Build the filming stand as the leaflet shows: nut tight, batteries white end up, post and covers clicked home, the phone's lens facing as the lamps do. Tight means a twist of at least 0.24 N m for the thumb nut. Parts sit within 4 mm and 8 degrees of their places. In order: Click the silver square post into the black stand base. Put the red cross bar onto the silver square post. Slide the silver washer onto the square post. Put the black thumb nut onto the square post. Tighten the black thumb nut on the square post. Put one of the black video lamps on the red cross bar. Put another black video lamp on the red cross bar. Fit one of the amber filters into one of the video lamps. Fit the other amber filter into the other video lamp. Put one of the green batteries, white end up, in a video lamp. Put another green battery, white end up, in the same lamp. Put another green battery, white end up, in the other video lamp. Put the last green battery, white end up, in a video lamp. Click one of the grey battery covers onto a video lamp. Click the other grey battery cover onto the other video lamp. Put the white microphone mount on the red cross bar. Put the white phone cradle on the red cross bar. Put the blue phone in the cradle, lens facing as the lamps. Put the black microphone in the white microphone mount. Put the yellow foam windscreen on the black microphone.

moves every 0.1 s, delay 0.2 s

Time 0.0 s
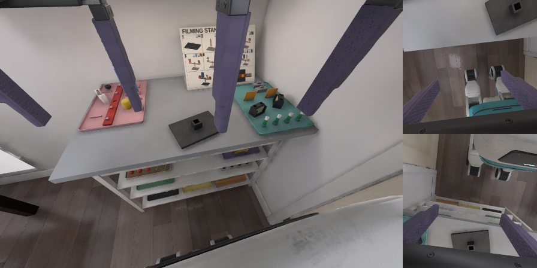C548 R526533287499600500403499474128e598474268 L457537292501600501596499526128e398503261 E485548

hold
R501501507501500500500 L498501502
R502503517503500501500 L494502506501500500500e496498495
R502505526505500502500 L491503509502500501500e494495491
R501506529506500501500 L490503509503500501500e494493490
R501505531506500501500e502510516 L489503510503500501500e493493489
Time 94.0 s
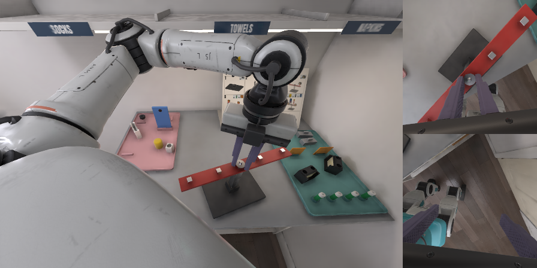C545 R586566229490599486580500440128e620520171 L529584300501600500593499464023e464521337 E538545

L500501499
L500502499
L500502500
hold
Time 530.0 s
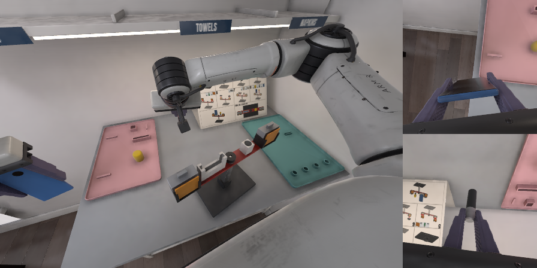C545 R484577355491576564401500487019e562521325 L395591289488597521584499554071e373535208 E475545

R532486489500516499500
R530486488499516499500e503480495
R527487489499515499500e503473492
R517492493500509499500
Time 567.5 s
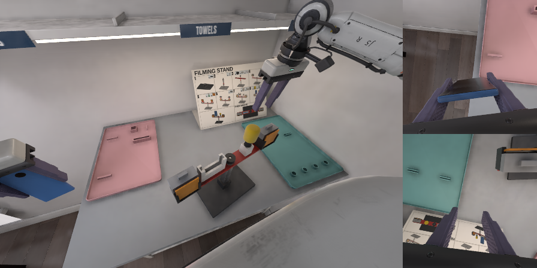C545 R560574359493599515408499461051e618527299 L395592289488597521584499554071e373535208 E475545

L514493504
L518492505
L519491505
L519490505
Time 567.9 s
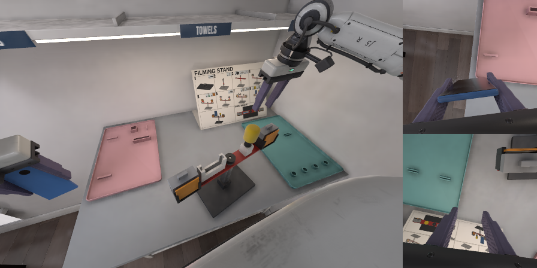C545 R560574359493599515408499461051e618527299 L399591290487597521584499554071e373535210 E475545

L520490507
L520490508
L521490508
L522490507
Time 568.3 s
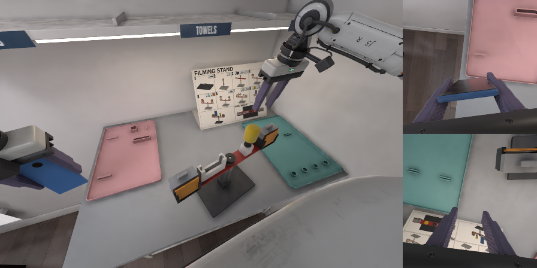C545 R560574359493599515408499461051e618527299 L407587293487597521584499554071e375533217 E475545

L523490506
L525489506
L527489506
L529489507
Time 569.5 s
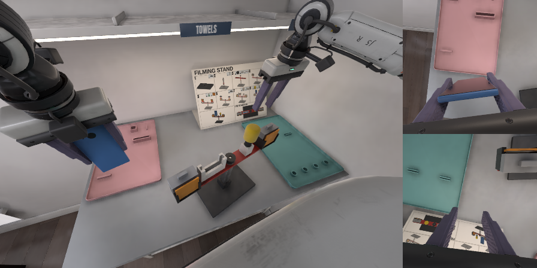C545 R560573358493599515408499461051e618527299 L442572302487597521584499554071e390522246 E475545

L528487506
L528487506
L526487506e521485511
L516492503
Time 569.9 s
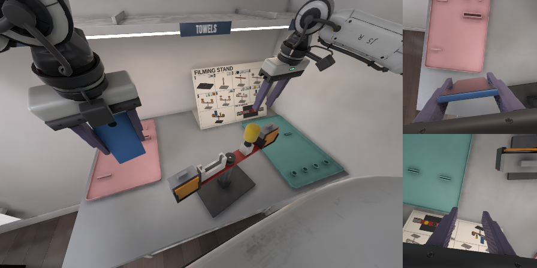C545 R560573359493599515408499461051e618526299 L455566305487597521584499554071e400514253 E475545

hold
hold
hold
L514494503
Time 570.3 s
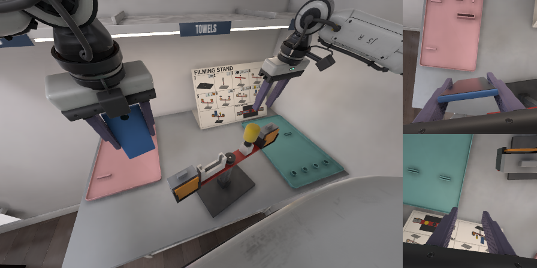C545 R560573359493599515408499461051e618526299 L460563306487597521584499554071e406510256 E475545

L529489506
L533488506
L530489504
L527491503
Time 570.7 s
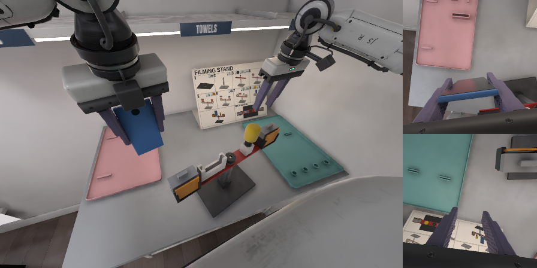C545 R560573359493599515408499461051e618526299 L468560308487597521584499554071e411508259 E475545

L527494503
L528496503
L529496502
L529496498e524489503
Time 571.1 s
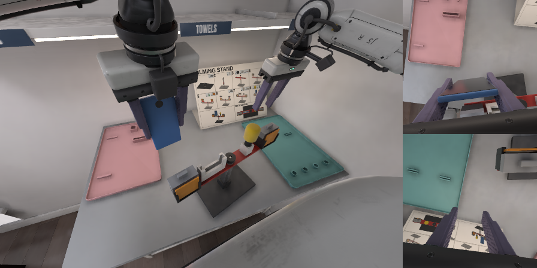C545 R560573359493599515408500461051e618526299 L480557309487597521584499554071e422505263 E475545

L529497495e524483498
L528497493
L526497492
L522498490
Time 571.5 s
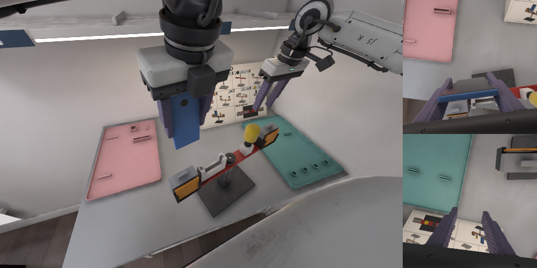C545 R560573359493599515408499461051e618526299 L493556308487597521584499554071e433500265 E475545

L518499489
L515500488
L512501486
L510502484
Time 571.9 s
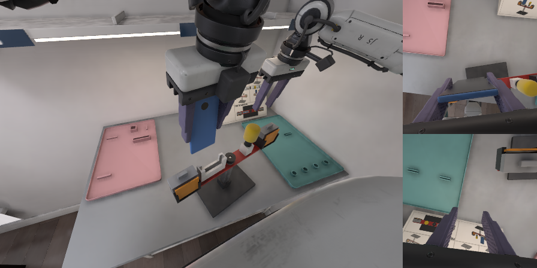C545 R560573359493599515408499461051e618526299 L503555304487597521584499554071e441499265 E475545

L509503484
L505502490
hold
hold
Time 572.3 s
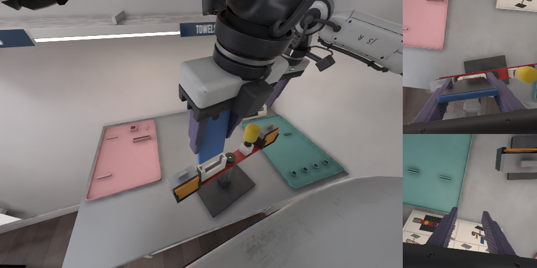C545 R560573359493599515408499461051e618526299 L507557297487597521584499554071e444498265 E475545

hold
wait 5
L501501499
L501502499
L501502500
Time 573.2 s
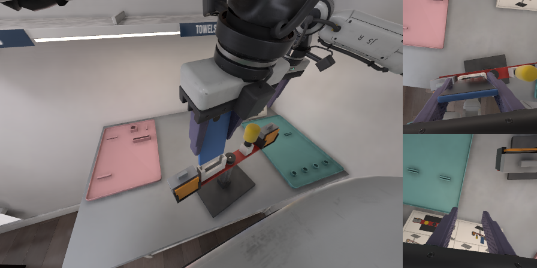C545 R560573359493599515408499461051e618526299 L507557297488597521584499554071e444498265 E475545

L501502501
L501503501
L501504500
L501503499
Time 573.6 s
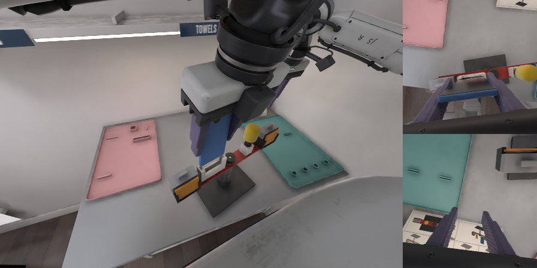C545 R560573359493599515408499461051e618526299 L507558297487597521584499554071e444498265 E475545

L500502499
L500502500
hold
hold
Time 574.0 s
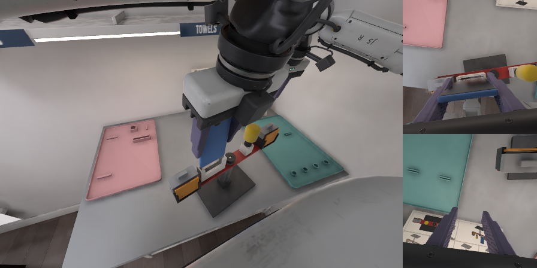C545 R560573359493599515408499461051e618526299 L507559297487597521584499554071e444499266 E475545

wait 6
L500500500
L501501500
L501502501
L501502501
L501502500
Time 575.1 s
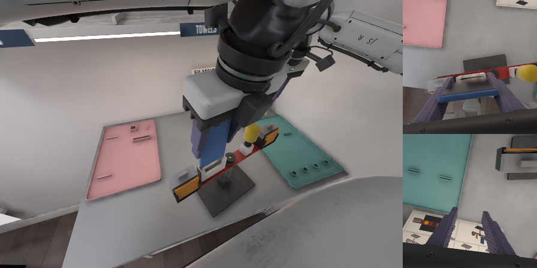C545 R560573359493599515408499461051e618526299 L508560297488597521584499554071e444499266 E475545

hold
L500501500
L500502500
hold
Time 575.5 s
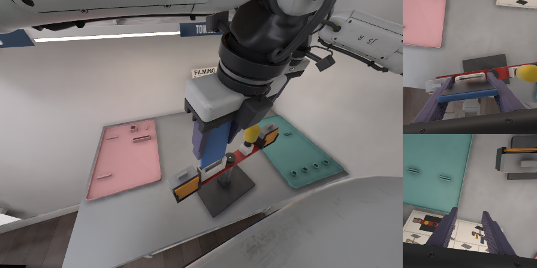C545 R560573359493599515408499461051e618526299 L508561298488597521584499554071e445499266 E475545

L500499500
L500498500
hold
hold
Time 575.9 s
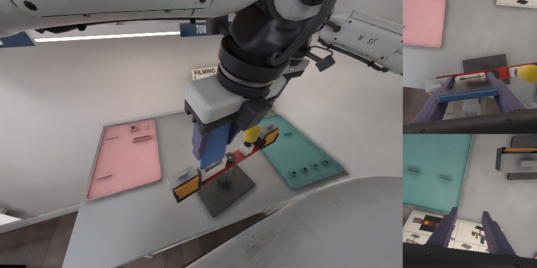C545 R560573358493599515408499461051e618526299 L508561297487597521584499554071e445500266 E475545

hold
hold
hold
L500499499
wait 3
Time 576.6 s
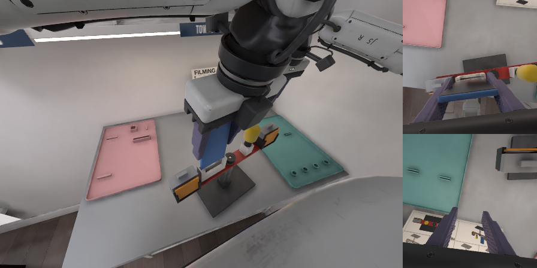C545 R560573359493599515408499461051e618526299 L508561297488597521584499554071e444499266 E475545

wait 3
L500501500
L499501500
L499501500
L500501500
L500501500
L500501499
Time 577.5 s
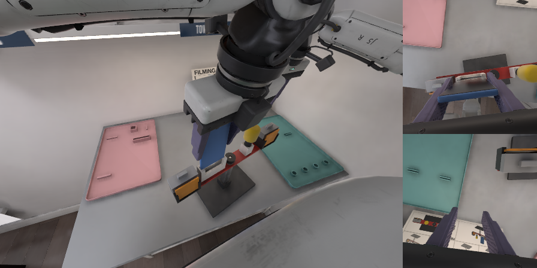C545 R560573359493599515408499461051e618526299 L508561297488597521584499554071e444500266 E475545

L500501499
L500501500
L500502500
hold
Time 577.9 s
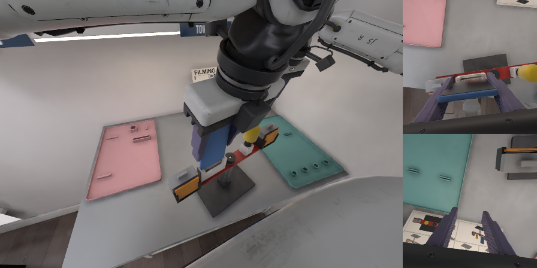C545 R560573359493599515408499461051e618526299 L508562297487597521584499554071e444500266 E475545

L499501500
L500501500
L500501500
L501501500
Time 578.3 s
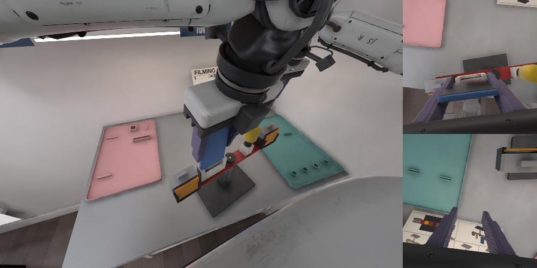C545 R560573359493599515408499461051e618526299 L507563297487597521584499554071e444500266 E475545

L501502500
hold
L501502499
L501502499
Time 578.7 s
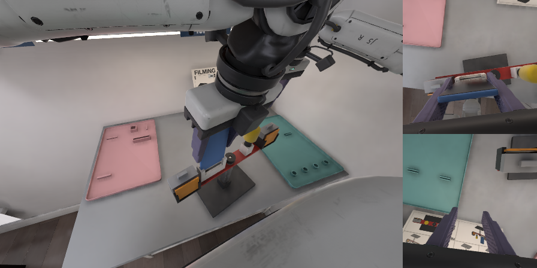C545 R560573359493599515408499461051e618526299 L508564297487597521584499554071e444501267 E475545

L501502500
L500502500
L500502500
L499502500
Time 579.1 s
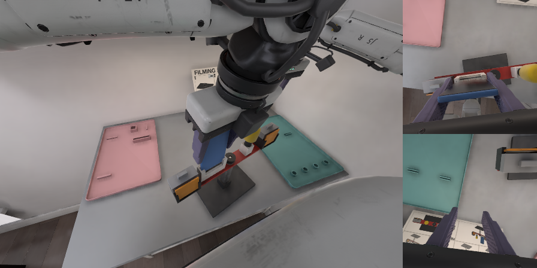C545 R560573359493599515408499461051e618526299 L508565297487597521584499554071e444501267 E475545

hold
L499501500
L500501500
L500501500
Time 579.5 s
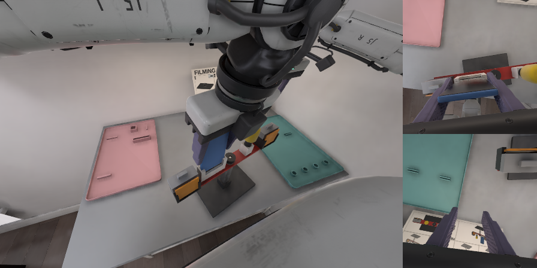C545 R560573359493599515408499461051e618526299 L508566297488597521584499554071e444501267 E475545

L500501500
L500502500
L500502500
L500502500
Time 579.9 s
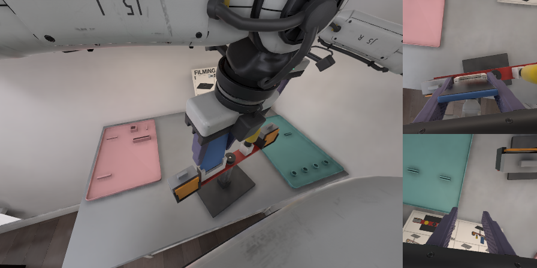C545 R560573359493599515408499461051e618526299 L508566297488597521584499554071e444502267 E475545

L500502500
L500503500
L500503499
L500502499
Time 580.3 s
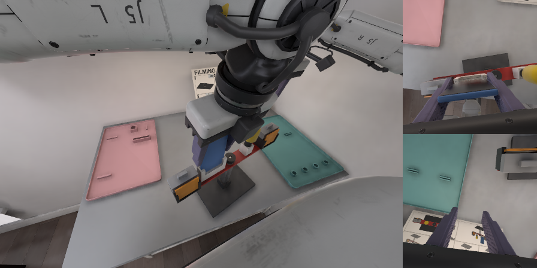C545 R560573359493599515408499461051e618526299 L508568297487597521584499554071e444502267 E475545

L500502500
L500503500
L500502500
L500503500
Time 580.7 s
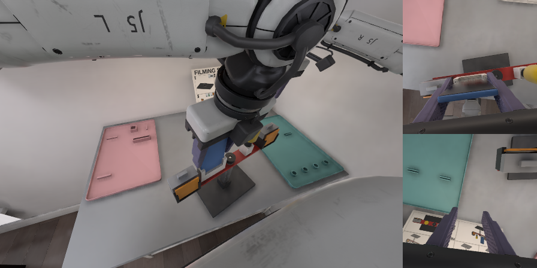C545 R560573359493599515408499461051e618526299 L508569297487597521584499554071e444503268 E475545

L500504500
L500500500
hold
hold
hold
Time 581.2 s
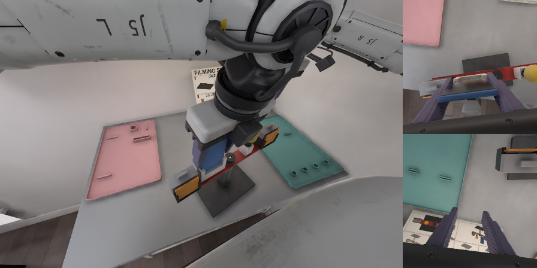C545 R560573359493599515408499461051e618526299 L508569297487597521584499554071e444503268 E475545

hold
hold
L500500500500500500514
L500500500500500500511
hold
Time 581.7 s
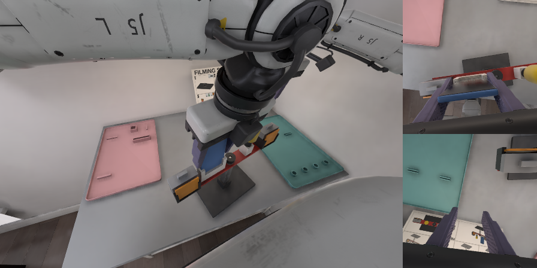C545 R560573359493599515408499461051e618526299 L508569297488597521584499554071e444503268 E475545

hold
hold
hold
hold
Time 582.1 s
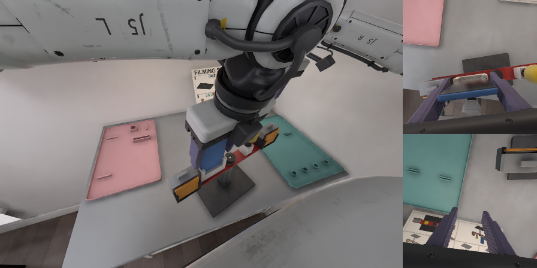C545 R560573359493599515408499461051e618526299 L508569297487597521584499554082e444503268 E475545

hold
hold
L497494505
L494488510
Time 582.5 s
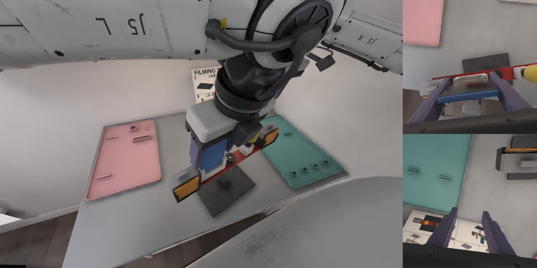C545 R560573359493599515408499461051e618526299 L508569297487597521584499554082e444503268 E475545

L492487513
L491488515
L489488519
L487489522
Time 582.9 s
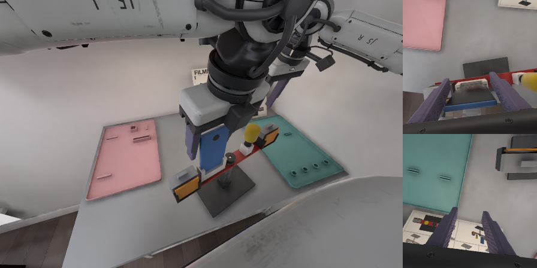C545 R560573359493599515408499461051e618526299 L505565302488597521584499554082e442502267 E475545

L485492522
L485495520
L484498515
L481500508500500500500
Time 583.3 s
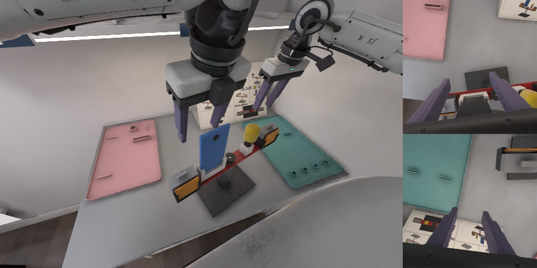C545 R560573359493599515408499461051e618526299 L499560311488597521584499554082e440502267 E475545

L475502501
L470502498499500500500
L466502496
L464503493499500499500
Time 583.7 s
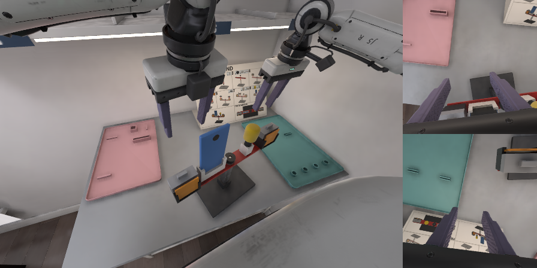C545 R560573359493599515408499461051e618526299 L489561314488597521584499554082e434503266 E475545

L462503491
L462502491499499500500
L465503491498499500500
L469505491
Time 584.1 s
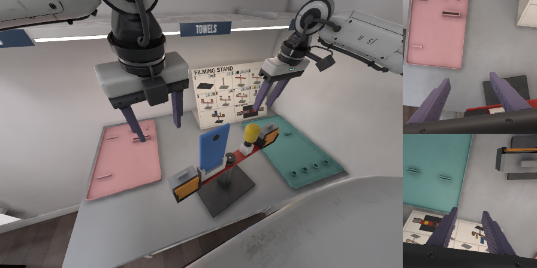C545 R560573359493599515408499461051e618526299 L473562311489597520584498554082e419505262 E475545

L470507491
L470508491499500500500
L470508490
L471507490e478505482
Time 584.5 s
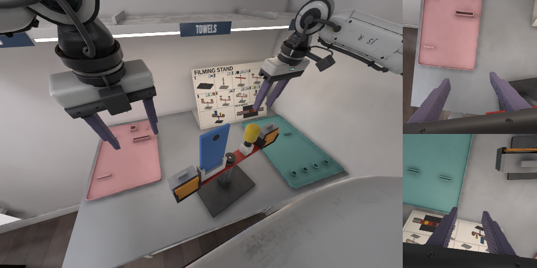C545 R560573359493599515408499461051e618526299 L459564307490598519584499555082e406508255 E475545

L472507490499500500500
L474509490
L474510490499500500500
L474508490
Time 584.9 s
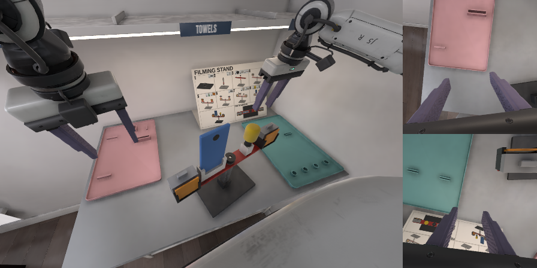C545 R560573359493599515408499461051e618526299 L446567302490598518584499554082e396511247 E475545

L476507490499500500500
L477507491
L478507492499499500500
L480508492
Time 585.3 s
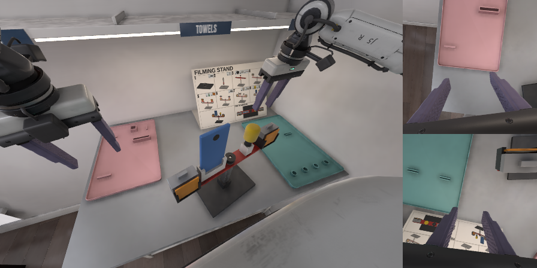C545 R560573359493599515408499461051e618526299 L435571298491598517584499554082e388515239 E475545

L481508493499500500500
L484506494
L491503497
L497501499
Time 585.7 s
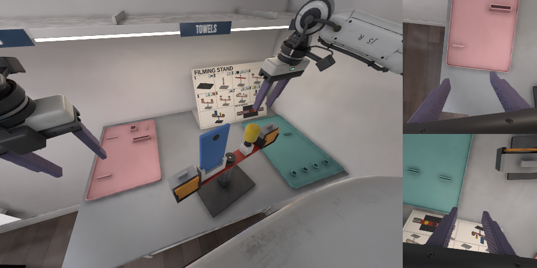C545 R560573359493599515408499461051e618526299 L426574294491598516584499555082e382519232 E475545

L500500500
Le500496499
hold
hold
